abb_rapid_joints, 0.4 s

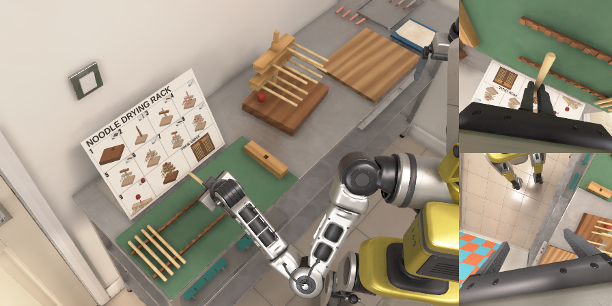R joints 117 4 -68 81 -64 115 -92, 340 29 445, 0 0 -100, 0 100 0, 110. L joints -39 11 82 121 57 -79 8, 113 602 105, 49 38 -78, -81 53 -25, 9. Torso joints 477. Base. Camera -570 426 1253, 58 10 -81, 17 -99 0
T_ROB_R: MoveAbsJ [117.0,4.5,-68.3,81.2,-64.3,115.3,-92.2], vmax, fine, tool0;
T_ROB_R: g_MoveTo 110.0;
T_ROB_L: MoveAbsJ [-39.3,10.9,81.6,121.0,56.6,-78.8,8.5], vmax, fine, tool0;
T_ROB_L: g_MoveTo 8.9;
Set_torso [476.9];
Set_base [0.0,0.0,0.0];

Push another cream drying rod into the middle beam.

T_ROB_R: MoveAbsJ [116.9,4.6,-68.3,81.3,-64.4,115.2,-92.2], vmax, fine, tool0;
T_ROB_L: MoveAbsJ [-30.9,12.7,73.9,130.5,52.0,-83.7,24.1], vmax, fine, tool0;
T_ROB_L: g_MoveTo 0.0;
